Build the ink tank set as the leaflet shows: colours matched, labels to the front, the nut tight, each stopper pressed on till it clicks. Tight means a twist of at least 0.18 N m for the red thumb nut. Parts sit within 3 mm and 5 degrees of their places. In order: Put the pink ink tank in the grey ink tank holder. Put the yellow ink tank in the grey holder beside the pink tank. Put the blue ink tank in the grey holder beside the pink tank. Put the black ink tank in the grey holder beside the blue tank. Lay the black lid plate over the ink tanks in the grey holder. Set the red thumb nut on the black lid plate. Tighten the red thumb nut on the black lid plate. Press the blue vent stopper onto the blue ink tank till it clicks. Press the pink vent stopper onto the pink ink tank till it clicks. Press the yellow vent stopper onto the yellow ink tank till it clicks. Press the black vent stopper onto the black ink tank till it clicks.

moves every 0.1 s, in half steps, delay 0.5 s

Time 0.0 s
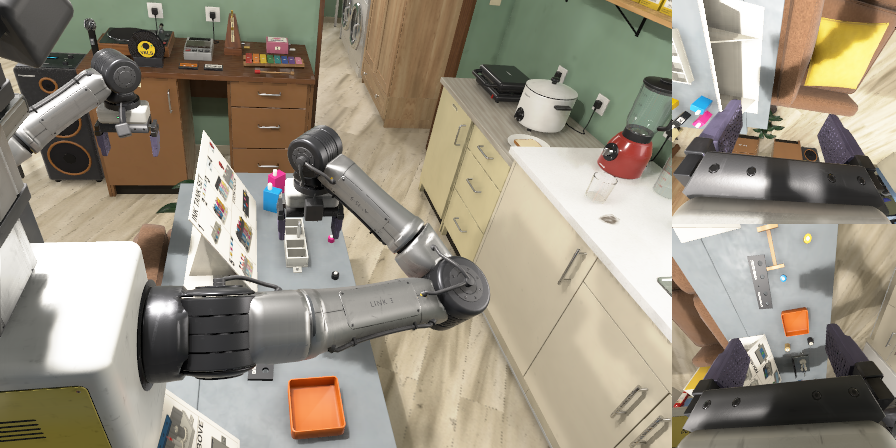C537 R497643427500600500599500517094e557632384 L394639479500600500401500483094e347623419

hold
R500496500 L500496500
R500486500e500486500 L500486500e500486500
R500472500e499470498 L500472500e500472500
R500460500e501456498 L500460500e500458500
R500452500e501454502 L500452500e500452500
R500448500e498458507 L500448500e502452501
R500456500e497464505 L500454500e502460501
R500464500e498466501 L500464500e502464499
R500462500e500460500 L500462500e500460500
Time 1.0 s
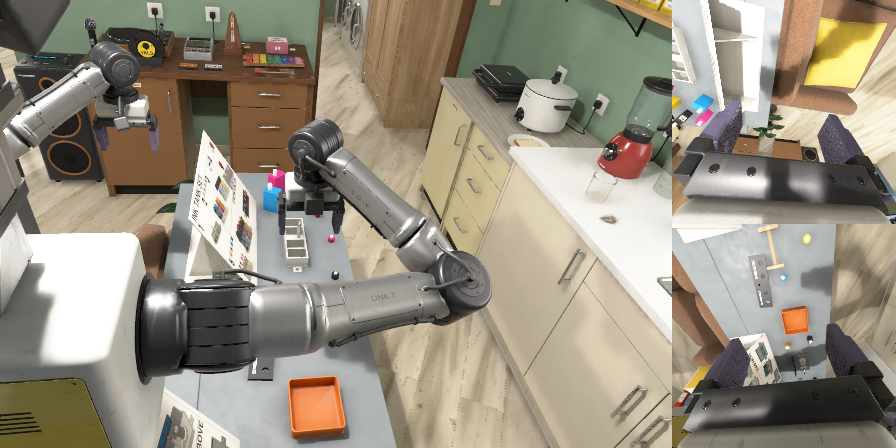C537 R497637427500600500599500517094e557627384 L394633479500600500401500483094e347617419

R500464500e500462500 L500464500e500462500
R501462502e500464500 L500464500e500464500
R500462500e500462500 L500464500e500462500
R500462500e500460500 L500460500e500462500
R500464500e500464500 L500464500e500464500
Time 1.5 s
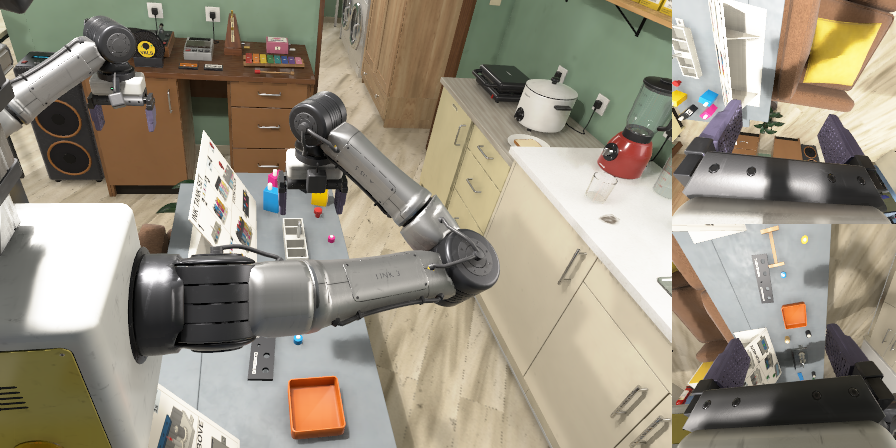C537 R497625427500600499598500517094e556616385 L394621479500600500401500483094e347606419

R500464500e500464500 L500464500e500464500
R500464500e500464500 L500464500e500464500
R500466500e499466498 L500466500e500466500
R500474500e502462493 L500474500e498468499
R500486500e504474493 L500486500
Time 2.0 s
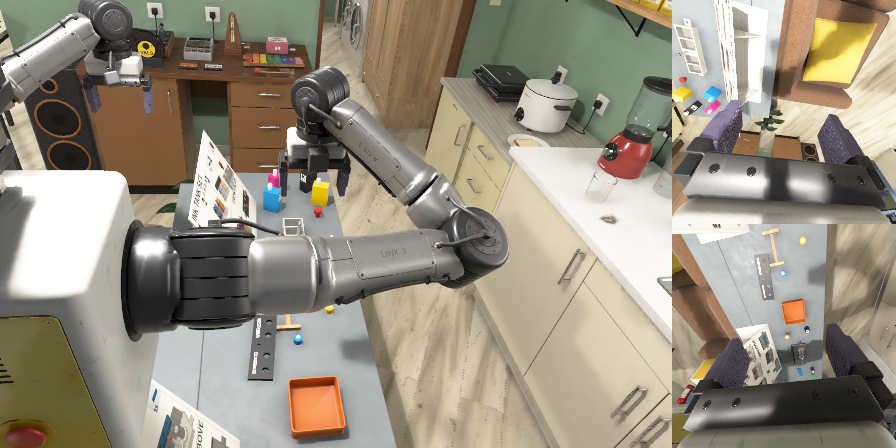C537 R497615427500600499599500517094e556606385 L394611479500600500401500483094e347596419

L500498500
hold
hold
hold
hold
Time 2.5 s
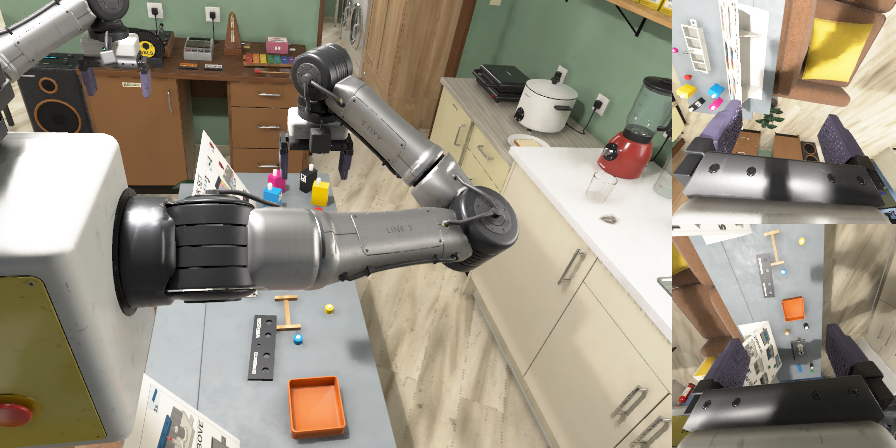C537 R497608427500600500599500517094e557597384 L394604479500600500401500483094e347587419

B501500497
B504500489
B508500479
B511500469
B515501459
B518501450
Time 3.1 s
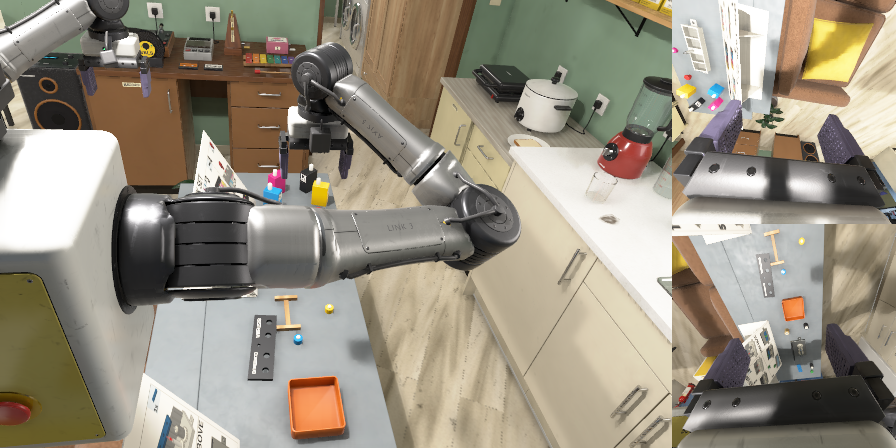C537 R497608427500600500599500517094e557597384 L394604479500600500401500483094e347588419

B522502443
B524503436
B527504430
B529507425
B530509422
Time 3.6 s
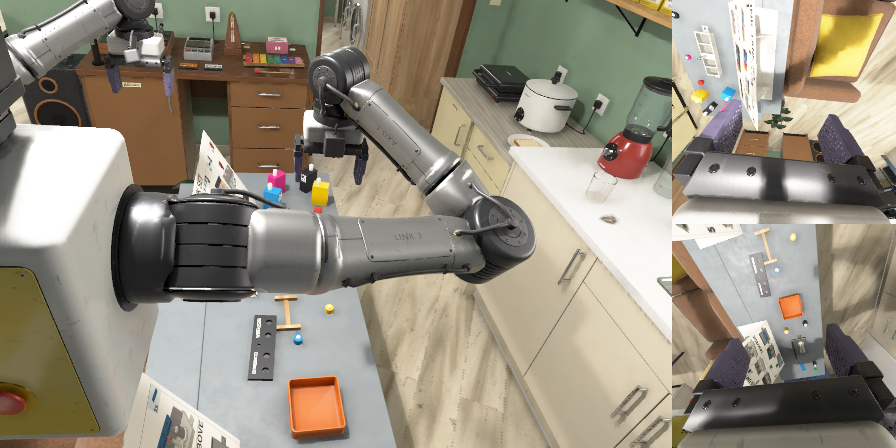C537 R506608423500600500600500506094e562597372 L410604486500600500400500494094e358588434

B530510420
B530512418
B529515418
B528516420
B526516423
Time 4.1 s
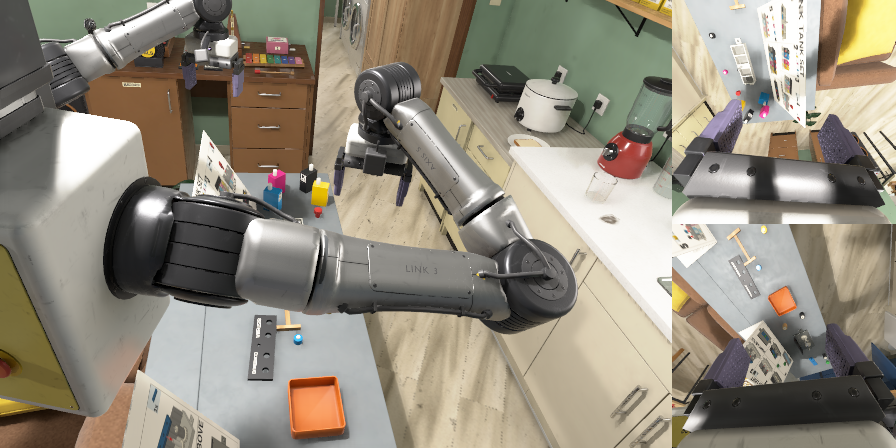C537 R526608410499600500598501478094e565597347 L450604497500600499402500522094e384588459

B523517427
B520517432
B517516439
B514514446
B511512454
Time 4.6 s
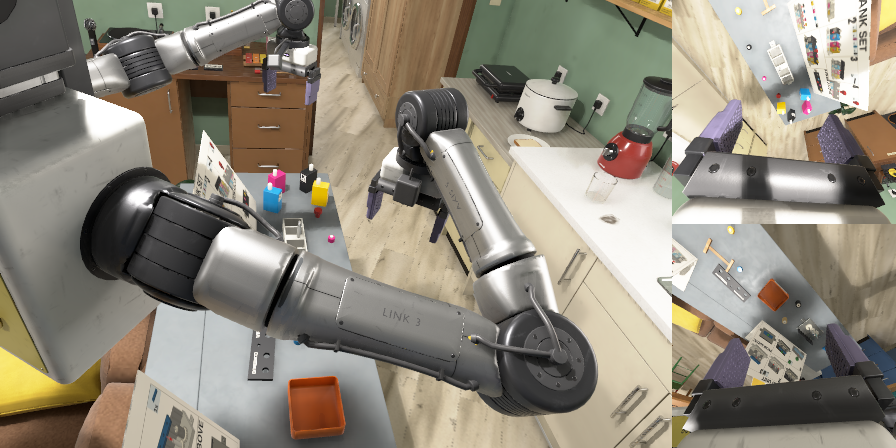C537 R536608392500600500588500453094e555597319 L487604497500600499412500548094e416588480

B508511462
B506508473
B504505482
hold
B501502494
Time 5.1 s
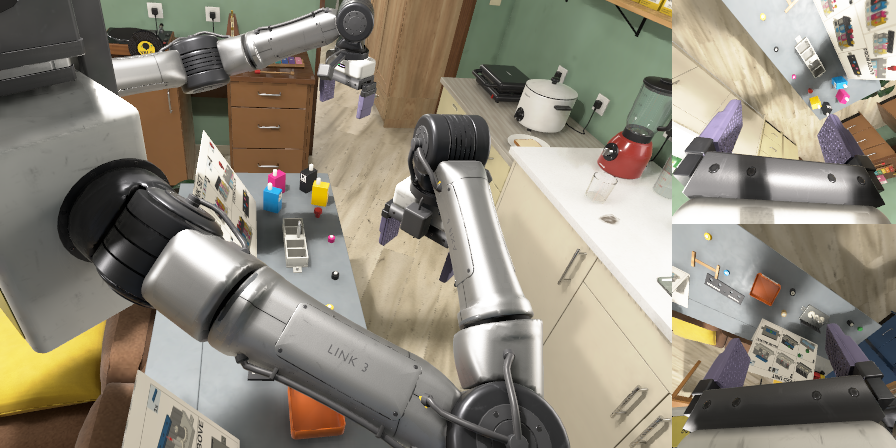C537 R537608375500600500575500434094e540597300 L514604488500600499426500567094e440588487

B503504488
B505507476
B507511466
B509514457
B511518448
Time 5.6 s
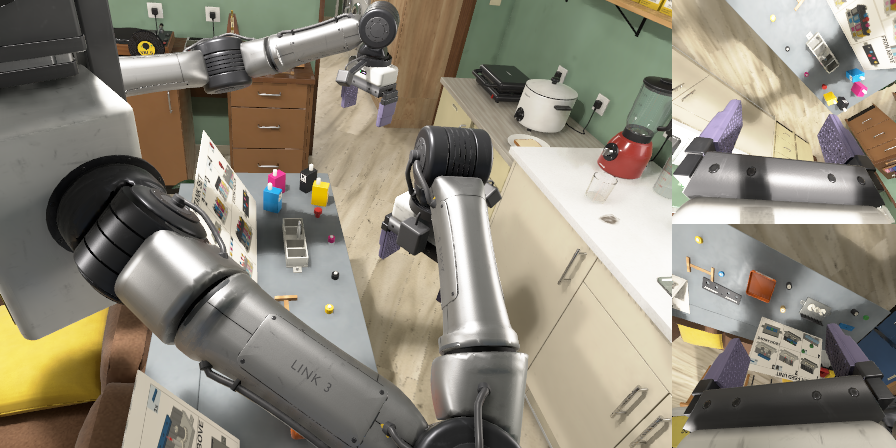C537 R536608369500600500569500428094e534597295 L522604483500600500431500572094e446588488

B511521440
B512524434
B512526429
B511529423
B510531420
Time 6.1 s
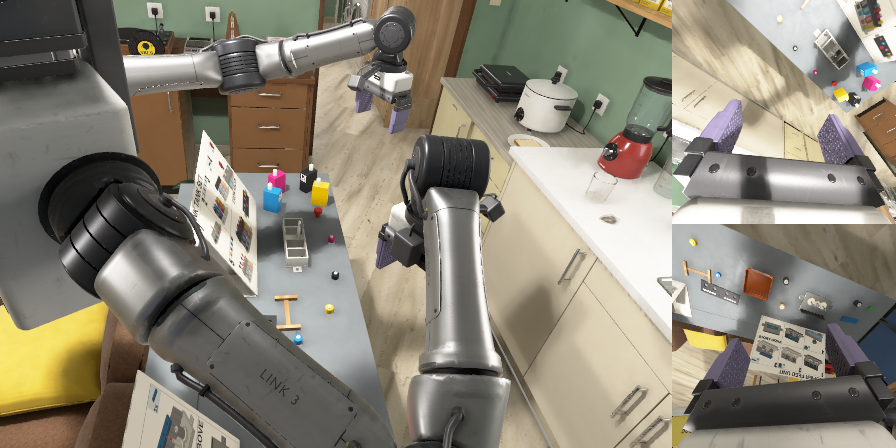C537 R532608359500600500559500419094e521597286 L534604474500600499441500581094e459588489

B508533419
B506534419
B504533420
B502531422
B500530426
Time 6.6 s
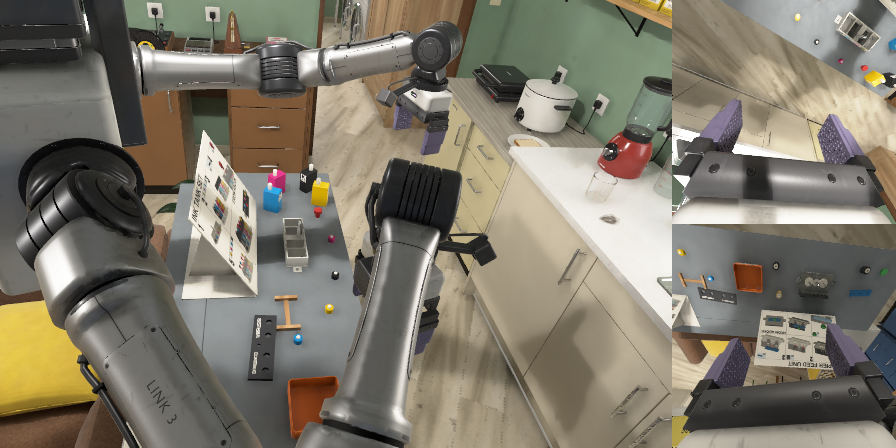C537 R520608343500600500538500408094e487597275 L548604454500600500462500593094e482588487

B499528430
B498525436
B496522443
B496518451
B496515460
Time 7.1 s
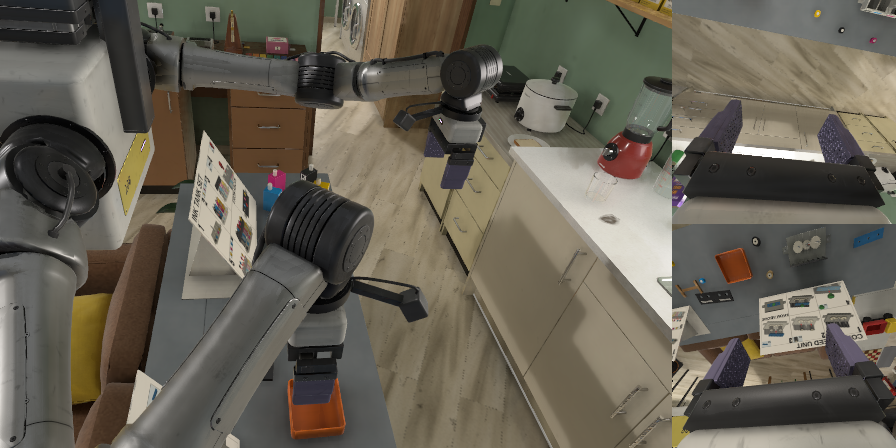C537 R492608328500600500506500400094e443597273 L555604424500600500494500600094e500588477

B497511470
B498507480
B499503490
hold
hold
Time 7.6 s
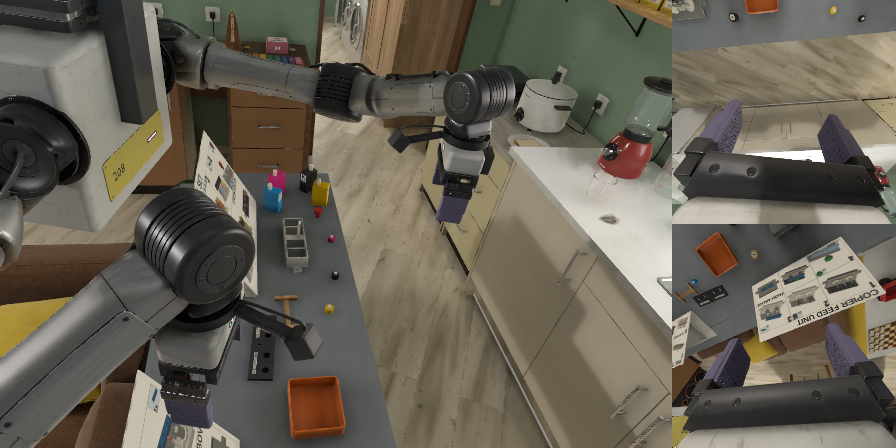C537 R470608322500600500486500401094e411597278 L551604404500600500514500599094e508588467

hold
hold
L492512523500500500478e507506538
L482526551500502500500e515508577
L470542580500504500500e516506616
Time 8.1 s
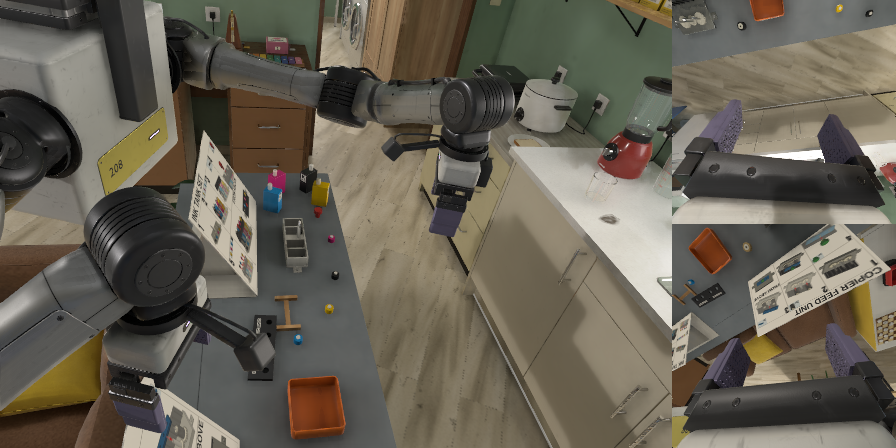C537 R466608322500600500482500402094e405597280 L550604400500600500518500598094e509588465

L457550594500504500500e509500637
L452558604501504502500e499486644
L450558605501506502500e488482641
L449556603499506502500e480504623
L449554601499508504500e472522615
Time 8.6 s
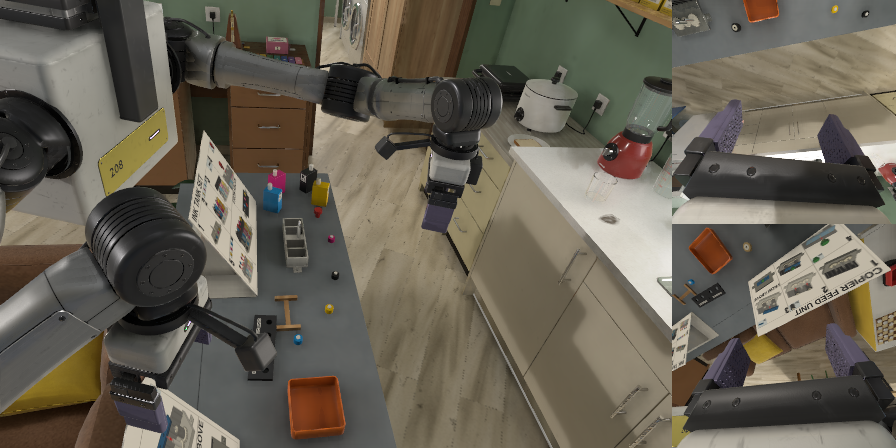C537 R466608322500600500483500402094e405597280 L545610412501600500520500598083e512589480

L449554603501508502500e465530606
L450556605501508502500e455530609
L449558603501510502500
L449554601501510502500
L448554599501510502500
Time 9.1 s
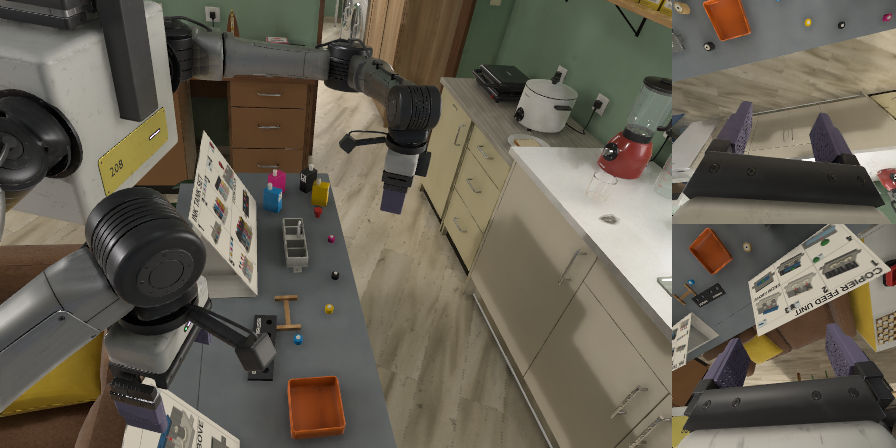C537 R466608322500600500483500402094e405597280 L533623437500600499525501597072e508589514

L448556599501510502500
L452554604500510500500
L455552609500510500500
L457552609500510500500
L456554603501510502500
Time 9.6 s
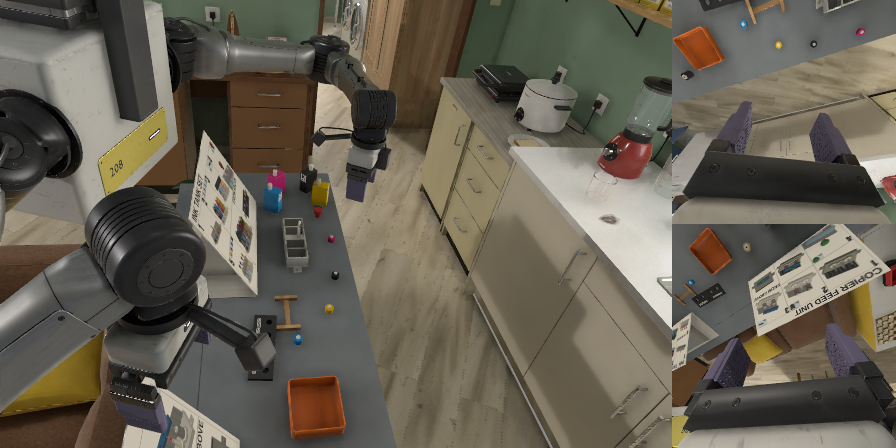C537 R466608322500600500482500402094e405597280 L518640466500600500534501594072e494596542

L451556602501510502500
L448558605502510499500
L445558604502510499500
L448554597500510500500
L448554597500510500500
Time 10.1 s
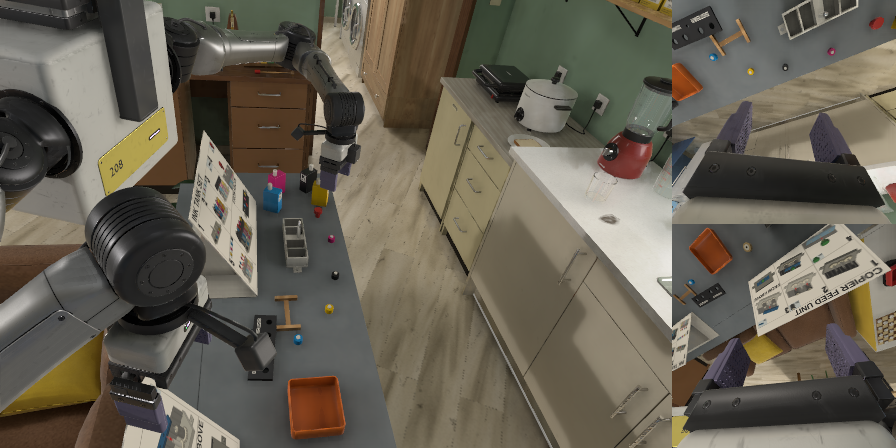C537 R466608322500600500482500402094e405597280 L506654494499600499543501590072e470597565

L448554599500510500500
L453552602500508500500
L456550603500508500500
L457552600500508500500
L453556602500508500500
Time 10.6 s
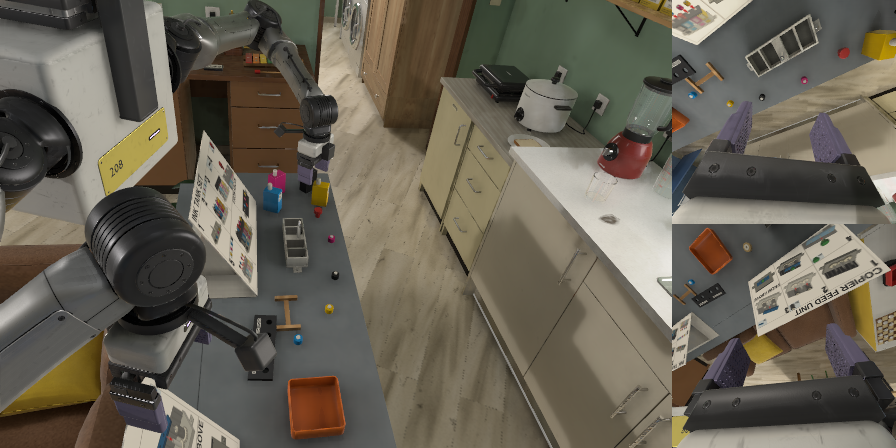C537 R466608322500600500482500402094e405597280 L493668519499600500550500586072e446589577

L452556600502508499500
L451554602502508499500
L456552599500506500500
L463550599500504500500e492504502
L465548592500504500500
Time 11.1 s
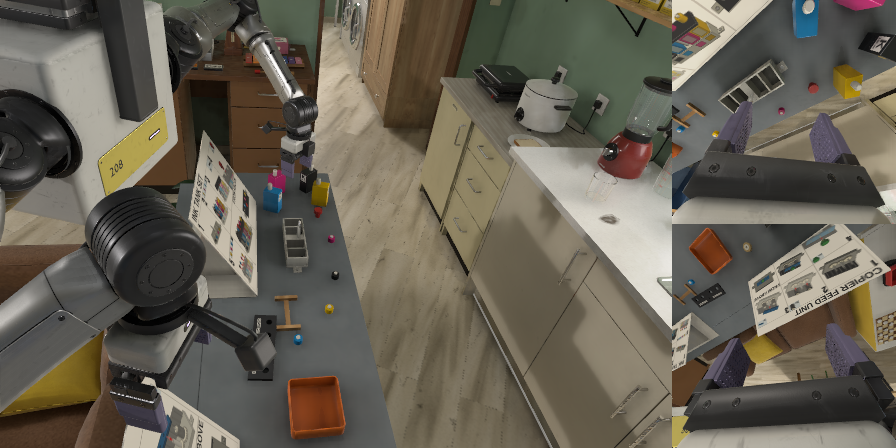C537 R466608322500600500482500402094e405597280 L481682546499600499557501582072e432580581

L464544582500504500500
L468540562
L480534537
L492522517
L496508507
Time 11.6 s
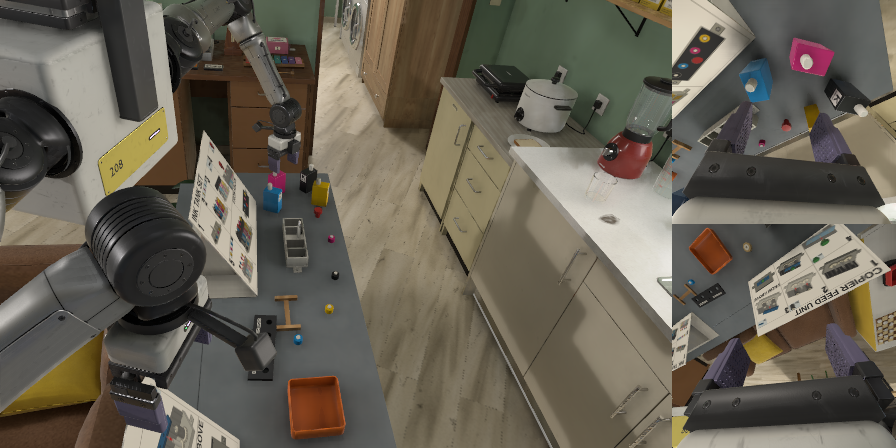C537 R466608322500600500482500402094e405597280 L470697573500600499562501579072e429580581

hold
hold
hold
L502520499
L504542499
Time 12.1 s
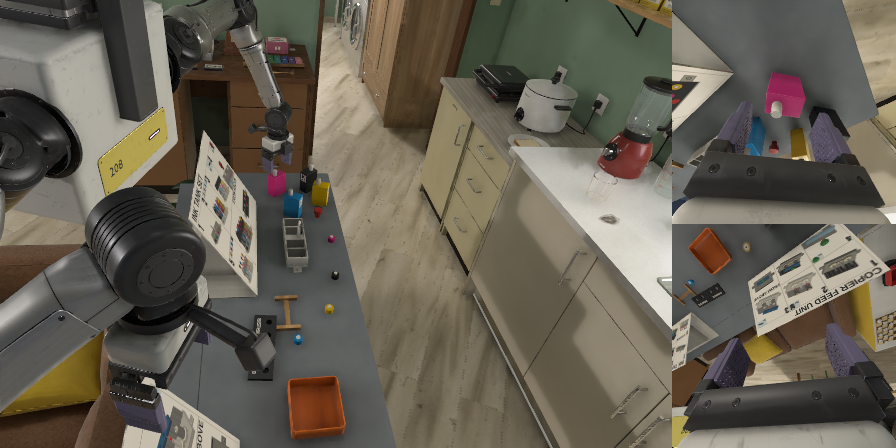C537 R466608322500600500482500402094e405597280 L465704582499600500562501578072e432583581

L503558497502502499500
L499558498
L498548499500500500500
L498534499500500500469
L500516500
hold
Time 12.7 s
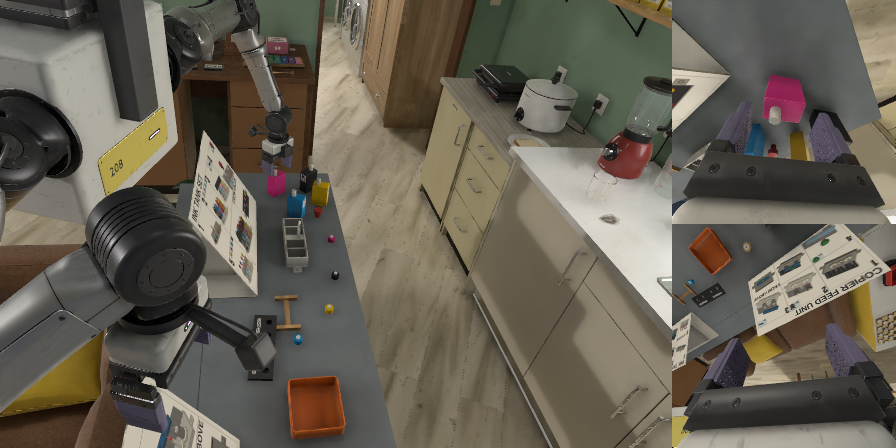C537 R466608322500600500482500402094e405597280 L465711582500600500563500578072e436588580

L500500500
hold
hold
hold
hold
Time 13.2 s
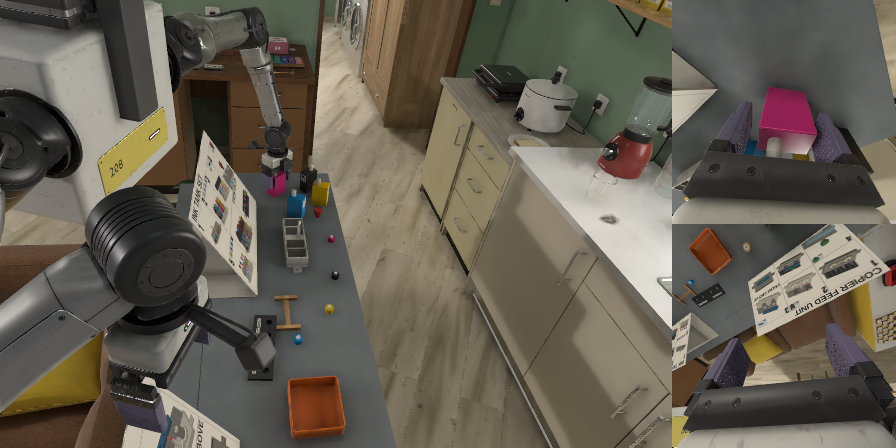C537 R466608322500600500483500402094e405597280 L465719582500600500563500578071e441595578

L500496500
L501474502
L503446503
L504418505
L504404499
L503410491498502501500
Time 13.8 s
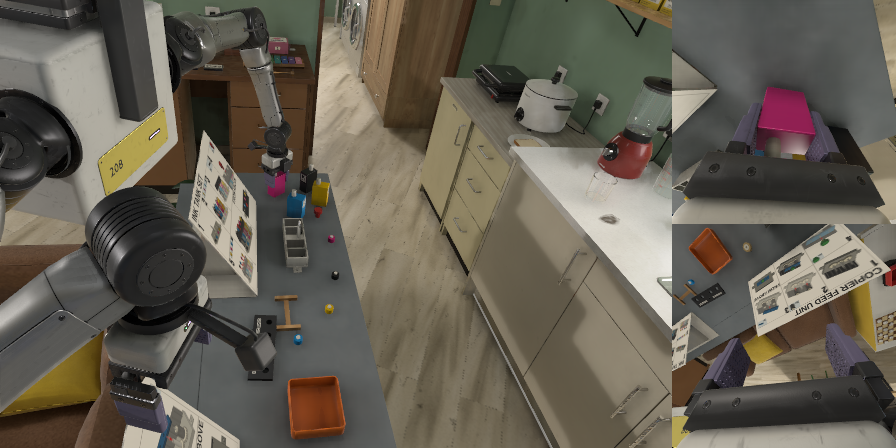C537 R466608322500600500482500402094e405597280 L465719582500600500563500578052e440594578

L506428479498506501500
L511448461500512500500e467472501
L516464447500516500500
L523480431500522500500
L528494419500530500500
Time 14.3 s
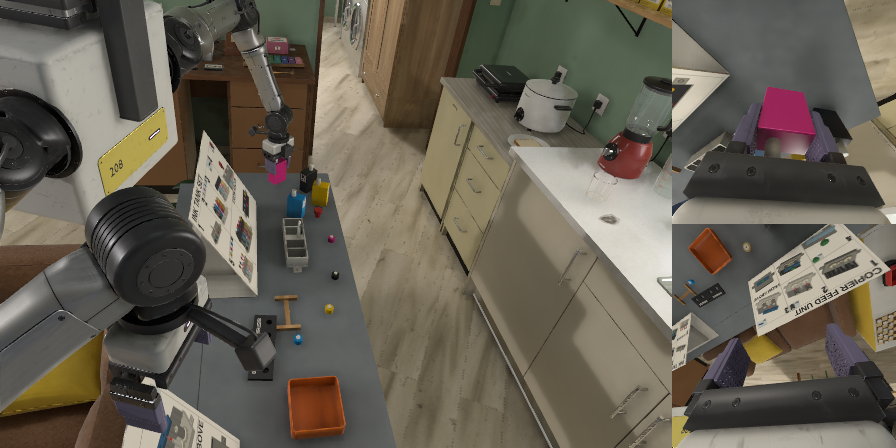C537 R466608322500600500483500402094e405597280 L465701582500600501563500577052e429579581

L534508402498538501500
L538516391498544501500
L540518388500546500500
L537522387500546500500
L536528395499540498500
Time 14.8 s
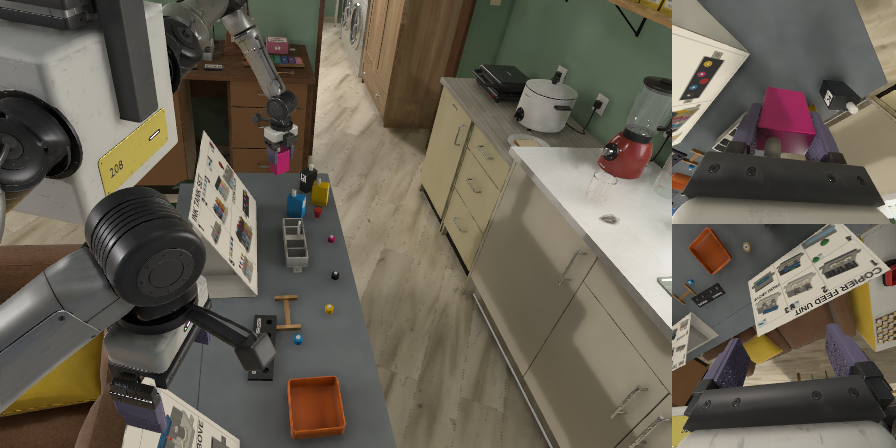C537 R466608322500600500482500402094e405598280 L469690568500600501574500567052e427576581

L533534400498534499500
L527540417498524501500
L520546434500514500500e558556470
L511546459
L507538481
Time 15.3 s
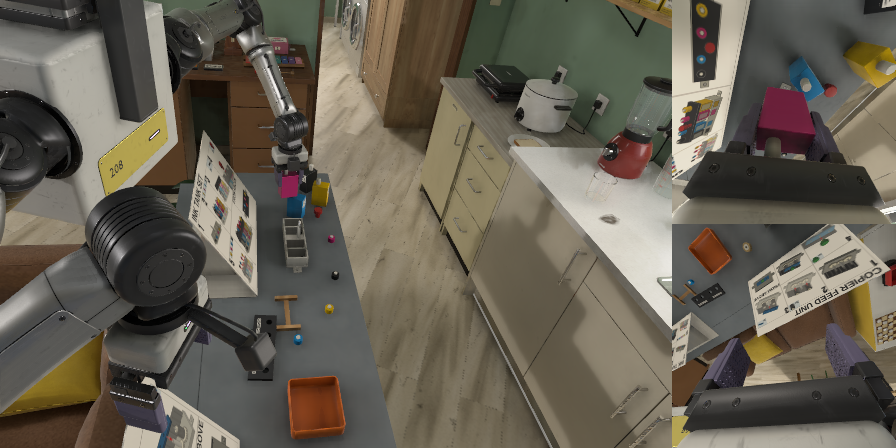C537 R466608322500600500482500402094e405598280 L480696537500600500596500529052e441591579

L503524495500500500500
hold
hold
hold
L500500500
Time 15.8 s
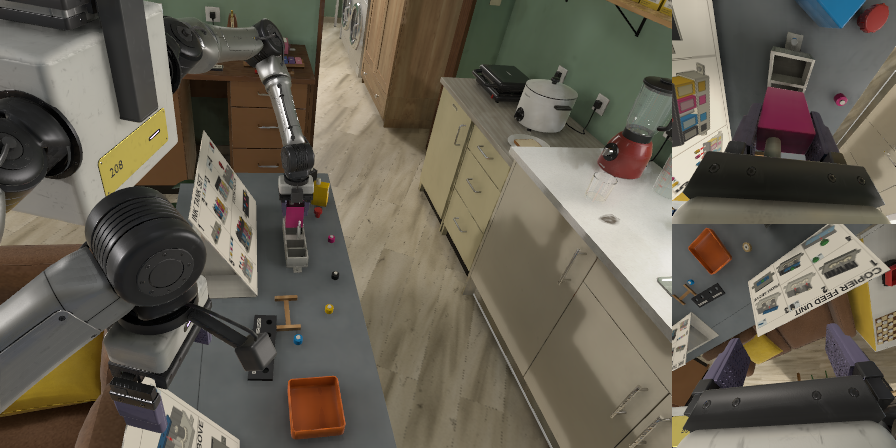C537 R466608322500600500482500402094e405598280 L485706522500600500599500517052e454604572

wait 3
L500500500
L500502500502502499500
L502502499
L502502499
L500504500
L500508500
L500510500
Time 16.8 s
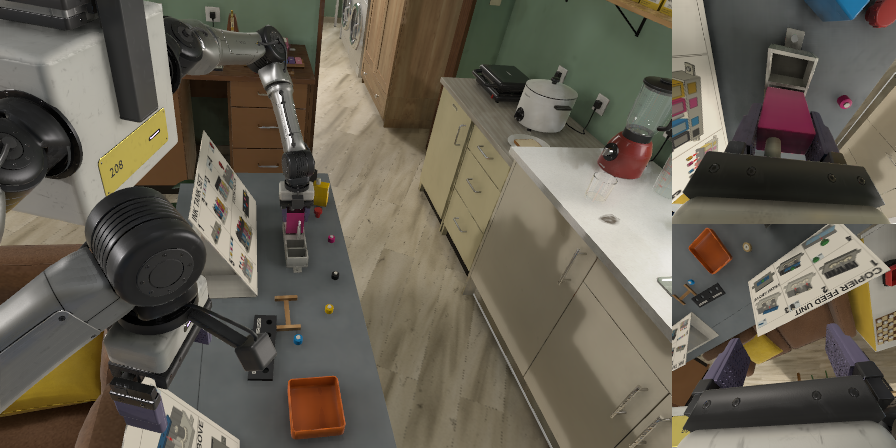C537 R466608322500600500482500402094e405597280 L485709522500600500599500517052e455605572

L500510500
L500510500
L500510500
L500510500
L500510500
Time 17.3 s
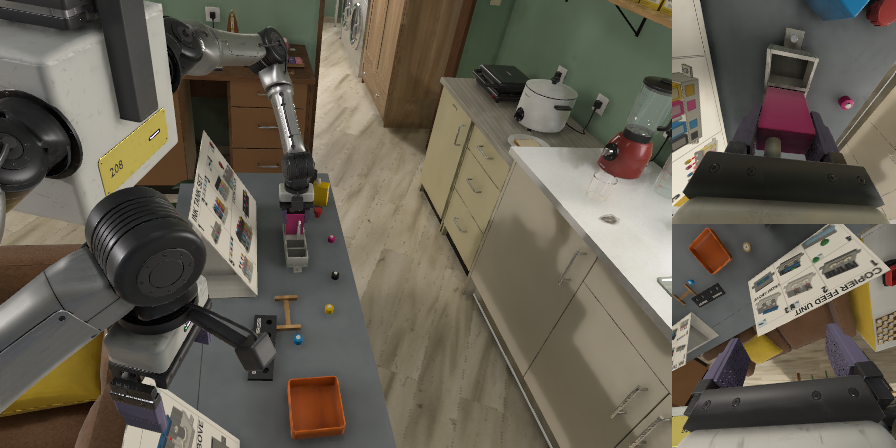C537 R466608322500600500482500402094e405597280 L485711521500600501599500516052e455606571

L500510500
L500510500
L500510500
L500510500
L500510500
